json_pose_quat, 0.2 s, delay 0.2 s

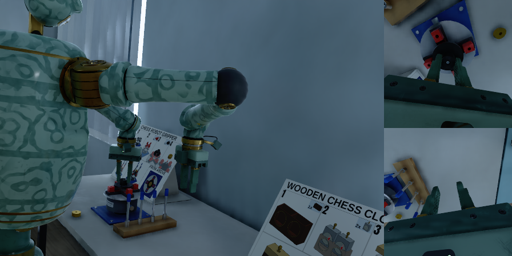R 376 -321 190, 0 0 -100, -34 -94 0, 36. L 426 -10 134, 0 0 -100, -53 85 0, 25. Base. Camera -598 -941 528, 83 54 -13, 55 -83 10
{"right": {"position": [0.376, -0.321, 0.190], "rotation": [0.001, 0.985, -0.170, -0.002], "gripper": 0.036}, "left": {"position": [0.426, -0.010, 0.134], "rotation": [0.000, 0.275, -0.961, 0.001], "gripper": 0.025}, "base": [0.000, 0.000, 0.000]}

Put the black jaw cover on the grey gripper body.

{"left": {"position": [0.427, -0.010, 0.123], "gripper": 0.000}}
